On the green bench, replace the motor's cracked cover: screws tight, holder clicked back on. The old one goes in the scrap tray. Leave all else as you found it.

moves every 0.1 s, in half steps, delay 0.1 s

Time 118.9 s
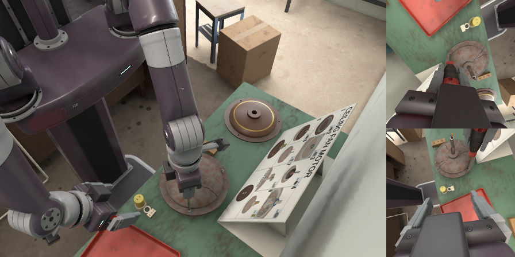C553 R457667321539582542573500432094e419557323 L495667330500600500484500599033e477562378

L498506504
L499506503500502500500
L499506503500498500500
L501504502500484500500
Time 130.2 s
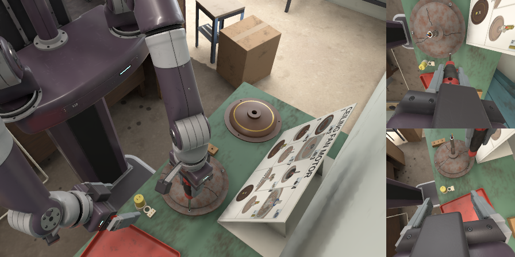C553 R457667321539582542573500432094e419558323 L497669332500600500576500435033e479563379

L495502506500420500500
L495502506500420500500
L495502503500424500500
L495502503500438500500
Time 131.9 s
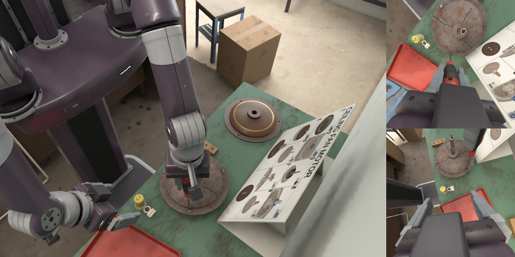C553 R457667321539582542573500432094e419557323 L496667332500600500600500491033e478562379

L506498501500578500500
L504498499500578500500
L503498501500578500500
L503498501500580500500
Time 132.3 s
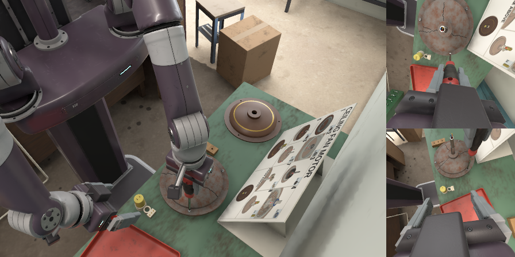C553 R457667321539582542573500432094e419557323 L497667332500600500579500439033e478562379

L506498501498580501500
L504498502498578501500
L502498499500578500500
L501498497500580500500
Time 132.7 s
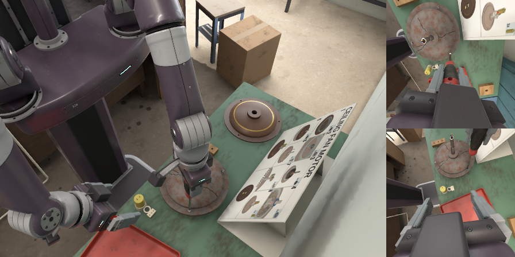C553 R457667321539582542573500432094e419557323 L498667331500600499532500405033e479563379

L499498496500580500500
L498498497500578500500
L497498499500578500500
L497496499500580500500
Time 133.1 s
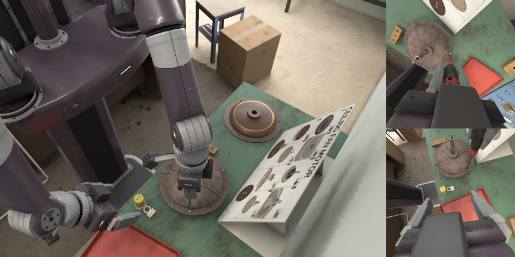C553 R457667321539582542573500432094e419557323 L498667330500600500474500403033e479563378

L497496499500580500500
L497498499500580500500
L494498502499578498500
L493496500499578498500
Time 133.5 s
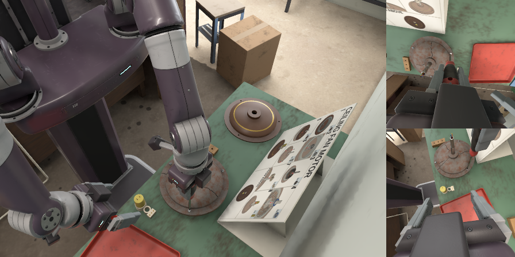C553 R457667321539582542573500432094e419557323 L497667329500600500425500434033e478563378

L496496501500580500500
L495498503500580500500
L495498503500578500500
L495498503500578500500
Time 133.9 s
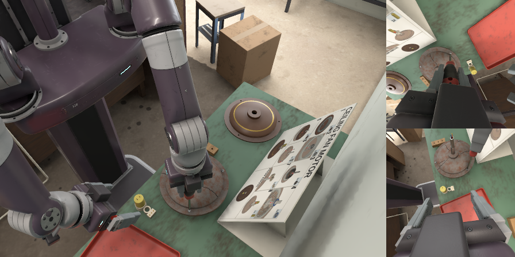C553 R457667321539582542573500432094e419557323 L496667329500600500401500487033e477563378

L495498503500580500500
L495498503500580500500
L496498505500580500500
L497498507500580500500
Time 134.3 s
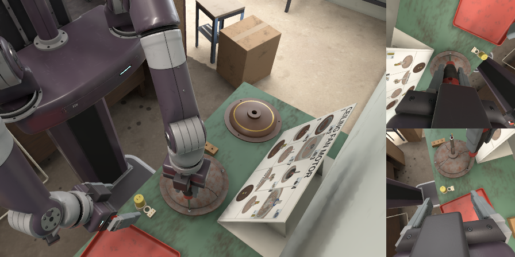C553 R457667321539582542573500432094e419557323 L495667329500600500410500544033e477563378

L497498507500578500500
L497498507500578500500
L496498508499578498500
L496498508499576498500
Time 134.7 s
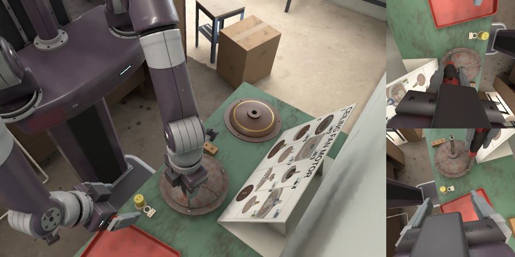C553 R457667321539582542573500432094e419557323 L495667330500600500450500587033e477562378

L499498506500564500500
L499498506500546500500
L501500502500524500500
L502504499
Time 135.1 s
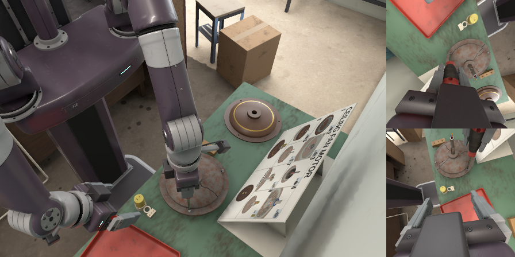C553 R457667321539582542573500432094e419557323 L494667331500600500489500599033e477562378

L500506500
L501504502
L502502503497484499500
L501502502497466499500
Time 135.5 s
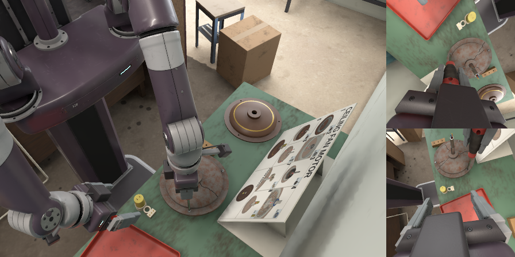C553 R457667321539582542573500432094e419558323 L494668330500600501490499599033e477563378

L501502497499444498500
L501502497499428498500
L502502496499420498500
L504502499497420499500
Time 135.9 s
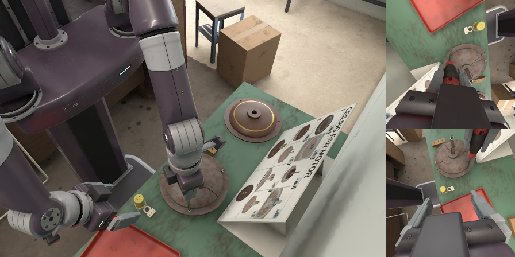C553 R457667321539582542573500432094e419558323 L495668330500600501449499586033e477564377

L506500501497420499500
L506500501497418499500
L504500499499418498500
L503502498501420497500
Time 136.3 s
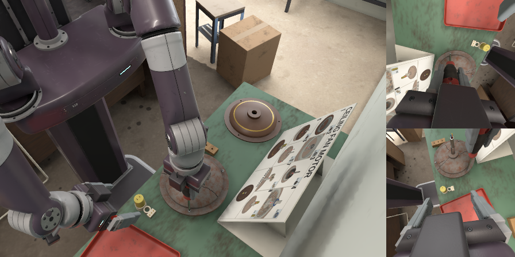C553 R457667321539582542573500432094e419558323 L495668329499600500409499542033e478564377

L506502501499420498500
L506502501499420498500
L506502501499420498500
L505500504499420498500
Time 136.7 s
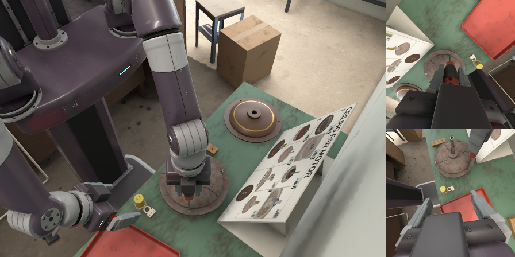C553 R457667321539582542573500432094e419558323 L496669329499600500401499485033e478565377

L505500504499420498500
L506500505499420498500
L505500507499420498500
L503500505499420498500
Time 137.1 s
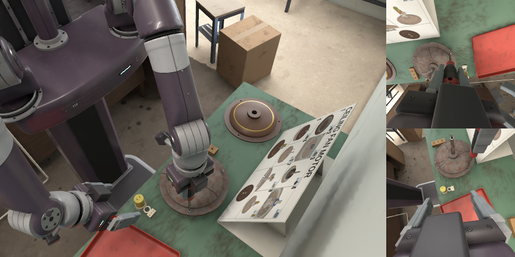C553 R457667321539582542573500432094e419558323 L497668329499600500426499432033e479565377

L502500506499420498500
L503500505500422500500
L503500505500422500500
L502500506500420500500
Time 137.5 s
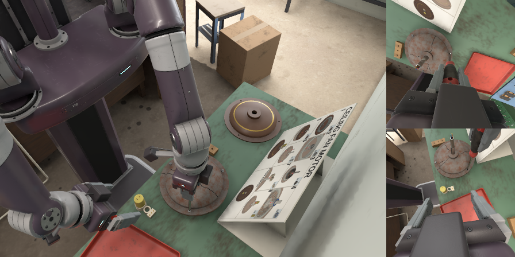C553 R457667321539582542573500432094e419558323 L498668330499600500476500403033e479565378

L500500507499420498500
L498500508499420498500
L497500507499422498500
L496500505499422498500
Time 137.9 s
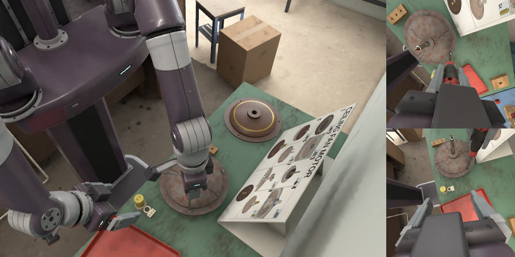C553 R457667321539582542573500432094e419558323 L498668331500600500534500406033e479564378

L500500507498420501500
L499500506498420501500
L498500504500420500500
L493500505499422498500
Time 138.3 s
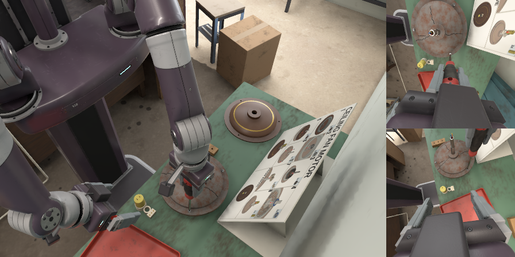C553 R457667321539582542573500432094e419558323 L497668332500600500581501441033e479563378

L495500503499422498500
L495500503499424498500
L499500503498436501500
L498500501498454501500
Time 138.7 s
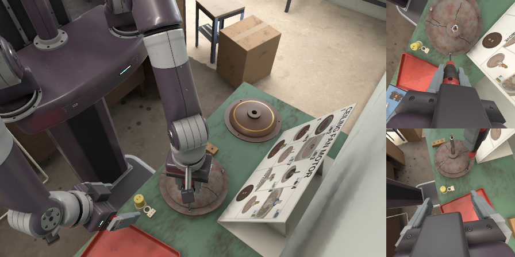C553 R457667321539582542573500432094e419558323 L496668332500600500600500493033e478563379

L497496499499476498500
L498492501499492498500
L501488502
L501488502
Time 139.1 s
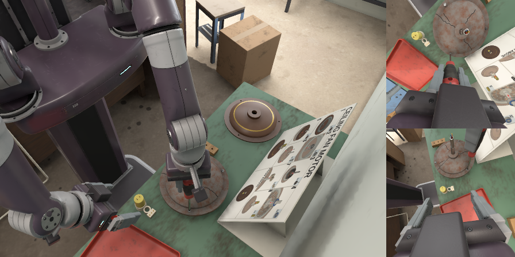C553 R457667321539582542573500432094e419557323 L496668332500600501600500510033e478562379

hold
hold
hold
L499498503500516500500
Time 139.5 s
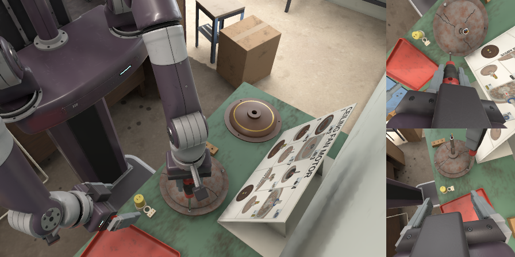C553 R457667321539582542573500432094e419557323 L496667332500600500600500509033e478562379

L501496502500536500500
L502496503500554500500
L504498502500568500500
L505500504498576501500
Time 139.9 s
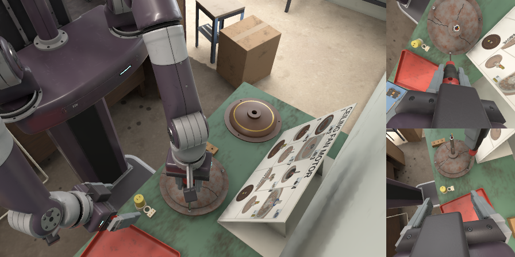C553 R457667321539582542573500432094e419557323 L497667332500600500596500472033e478562379

L506498501498576501500
L504498499500576500500
L502498499500576500500
L501498497500576500500
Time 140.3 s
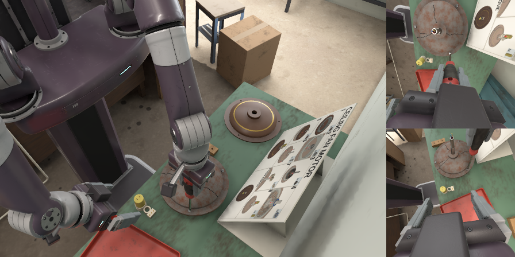C553 R457667321539582542573500432094e419557323 L498667331500600500566500425033e479563379

L498498501499576498500
L500498500500576500500
L500496500500578500500
L501496497500578500500
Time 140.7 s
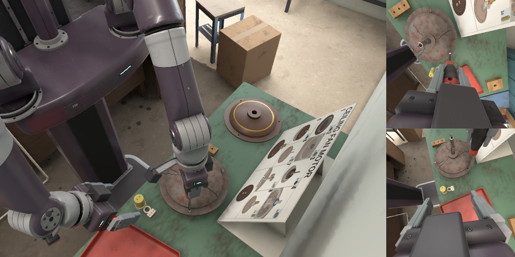C553 R457667321539582542573500432094e419557323 L498667330500600500515500401033e479563378

L499498498500576500500
L499498498500576500500
L500498500498576501500
L497498499500578500500
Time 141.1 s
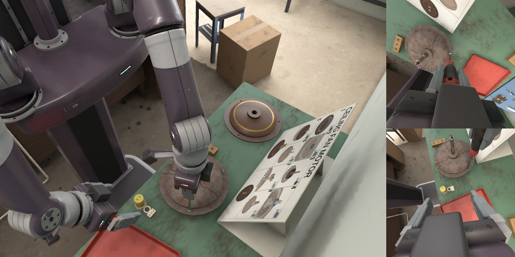C553 R457667321539582542573500432094e419557323 L498667329500600500460500409033e479563378

L497498499500578500500
L497498499500576500500
L497498499500576500500
L496498501500576500500
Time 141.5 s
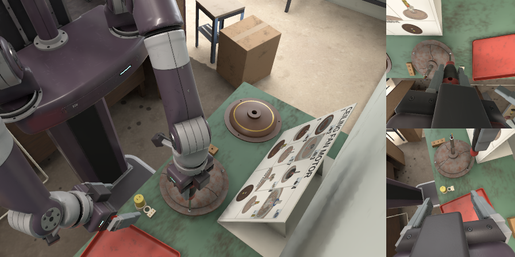C553 R457667321539582542573500432094e419557323 L497667329500600500416500445033e478564378

L494496502500574500500
L495498503500562500500
L497498502500544500500
L497502507498524501500
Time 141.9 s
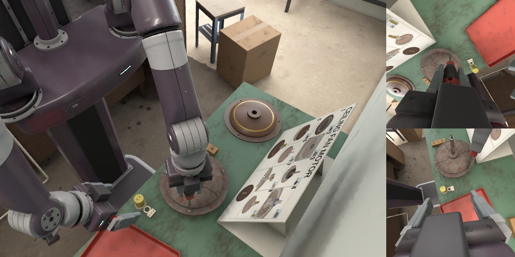C553 R457667321539582542573500432094e419557323 L496667329500600501401500487033e478564377

L498506508
L499508506
L499506503500496500500
L497502502501484497500
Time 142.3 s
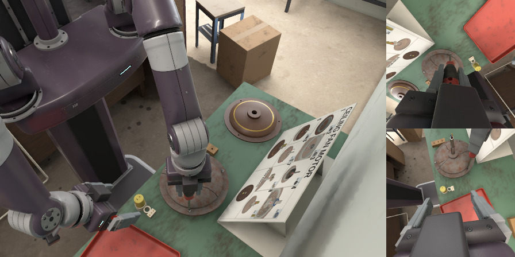C553 R457667321539582542573500432094e419557323 L496668329499600500401499490033e478564377

L497502502501468497500
L502502503500446500500
L506502505499430503500
L506502508498424501500
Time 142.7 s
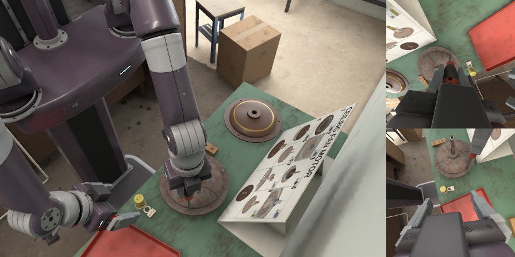C553 R457667321539582542573500432094e419558323 L497668329500600500410500456033e478564377

L505502507500422500500
L503502508500422500500
L503502508500422500500
L503502508500422500500
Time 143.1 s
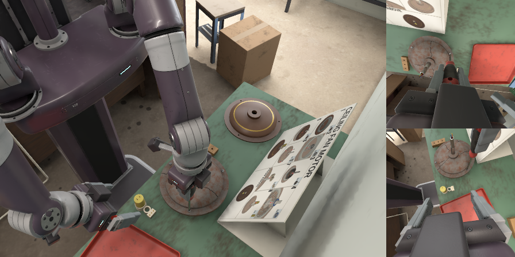C553 R457667321539582542573500432094e419558323 L497668330500600499448499415033e478564378

L501500509500422500500
L501500509500420500500
L500500510500420500500
L498500508500422500500
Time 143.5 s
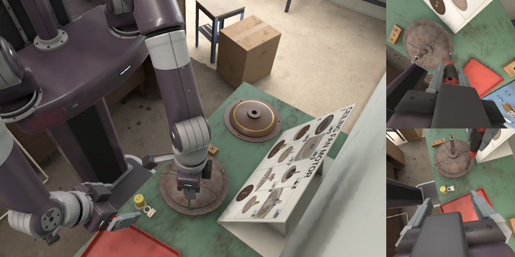C553 R457667321539582542573500432094e419558323 L498668331500600499504499400033e479563378

L498500508500424500500
L500500507501424502500
L500500507501424502500
L496500508500424500500
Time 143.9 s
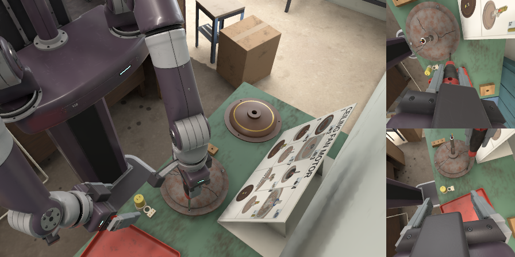C553 R457667321539582542573500432094e419558323 L497668332500600500557500418033e479563379

L496500508500422500500
L495500506500422500500
L498500504501424502500
L498500504501424502500
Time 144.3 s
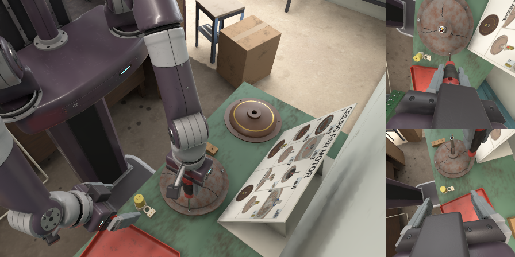C553 R457667321539582542573500432094e419558323 L497668332500600500592500461033e478563379

L495500506500426500500
L496500505500438500500
L496500505500456500500
L498496504500476500500
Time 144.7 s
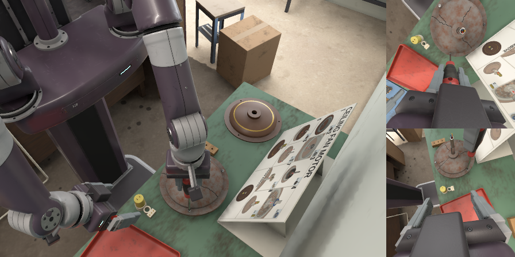C553 R457667321539582542573500432094e419558323 L496668332500600499600500506033e478562379

L498492504
L499490503
L499490503
L499492503
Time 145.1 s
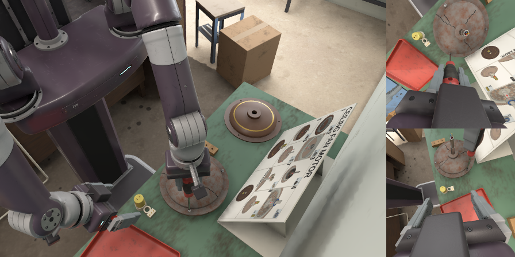C553 R457667321539582542573500432094e419557323 L496667333500600500600500509033e478561379

hold
hold
hold
L501496502500516500500
L501496502500536500500
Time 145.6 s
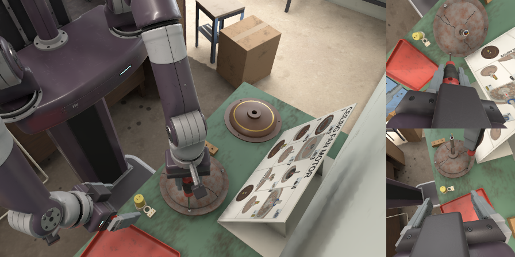C553 R457667321539582542573500432094e419557323 L496667333500600500600500505033e478561380

L503498501500556500500
L503500501500570500500
L503500501500578500500
L503498501500580500500
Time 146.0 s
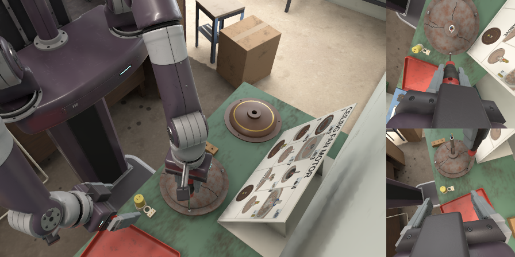C553 R457667321539582542573500432094e419557323 L497667332500600500591500458033e478562379

L503498501500578500500
L502496499500578500500
L502496499500580500500
L504498499498580501500
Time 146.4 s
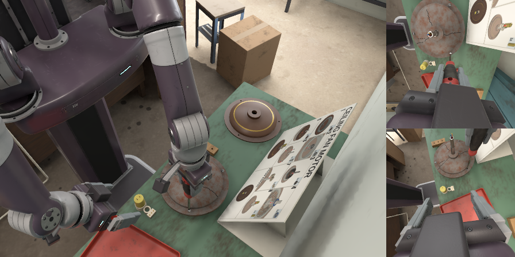C553 R457667321539582542573500432094e419557323 L497667331500600500552500414033e478562379

L503498501498578501500
L501498497500578500500
L501498497500580500500
L499500498500580500500
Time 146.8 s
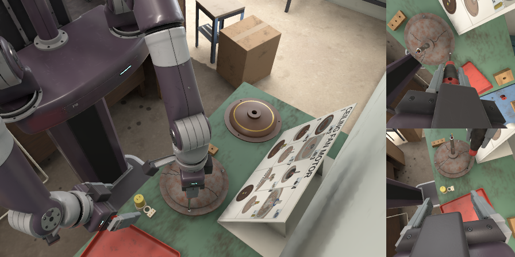C553 R457667321539582542573500432094e419557323 L498667330500600500496500400033e478563378

L498498501500578500500
L497496499500578500500
L497496499500580500500
L497498499500580500500
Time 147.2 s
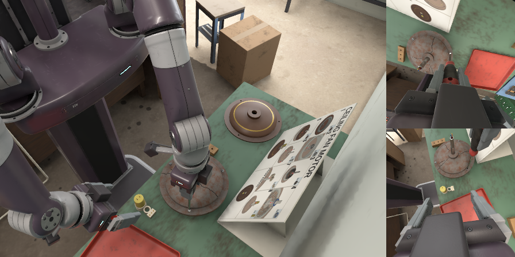C553 R457667321539582542573500432094e419557323 L497667330500600500441500419033e478563378

L496498501499580498500
L494498502499578498500
L496496501500578500500
L495496503500580500500
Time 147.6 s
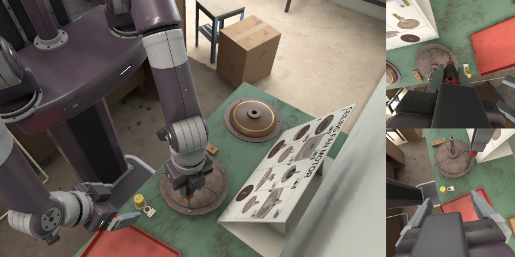C553 R457667321539582542573500432094e419557323 L496667329500600500406500465033e478563378

L495498503500580500500
L493498505500580500500
L493498505500578500500
L495498503500578500500
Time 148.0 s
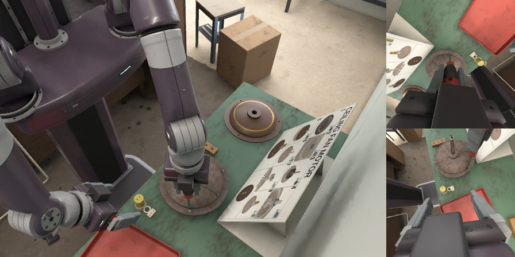C553 R457667321539582542573500432094e419557323 L495667329500600500403500524033e477563378

L496498505500580500500
L496498505500580500500
L497498507500578500500
L499498506500578500500
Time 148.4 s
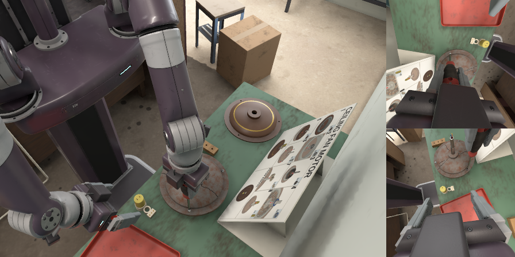C553 R457667321539582542573500432094e419557323 L495667330500600500432500574033e477563378

L496498508499580498500
L496498508499578498500
L499496506500562500500
L499498506500544500500
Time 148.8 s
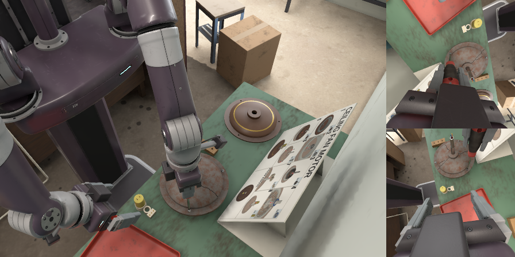C553 R457667321539582542573500432094e419557323 L494667331500600500480500598033e476562378

L501502502500524500500
L501504502
L501504502500502500500
L502504503498498501500
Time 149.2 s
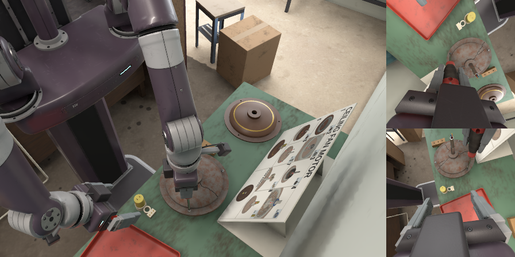C553 R457667321539582542573500432094e419557323 L494668330500600500491500600033e477563378

L501502502498484501500
L500498500500466500500
L500498500500446500500
L501498497500430500500
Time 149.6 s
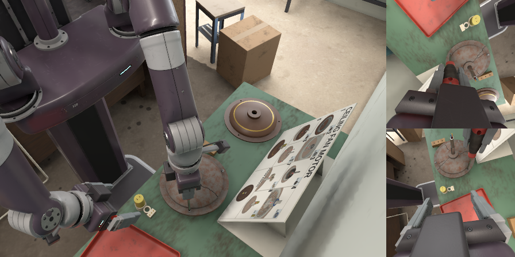C553 R457667321539582542573500432094e419557323 L495668330500600500468500595033e477563378

L502498499500422500500
L500498500499422498500
L500500500499422498500
L502500499500422500500
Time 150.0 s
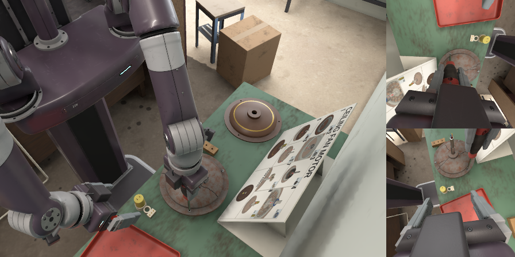C553 R457667321539582542573500432094e419557323 L495668329500600500421500562033e477564377

L504500502498422501500
L506500501498422501500
L506498501500420500500
L506498501500420500500
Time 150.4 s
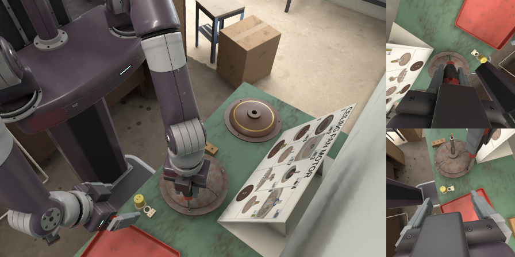C553 R457667321539582542573500432094e419558323 L496668329500600500400500508033e478564377

L504498502500422500500
L504498502500422500500
L505498504500422500500
L502498506499422498500
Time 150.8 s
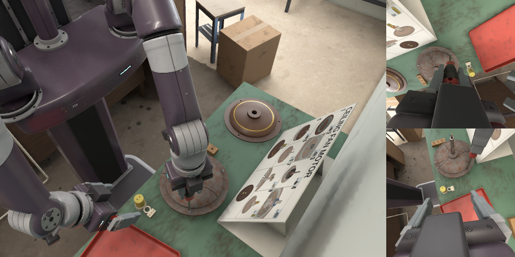C553 R457667321539582542573500432094e419557323 L497668329500600500412500452033e478565377

L502498506499422498500
L502498506500422500500
L503498508498420501500
L503498508498420501500
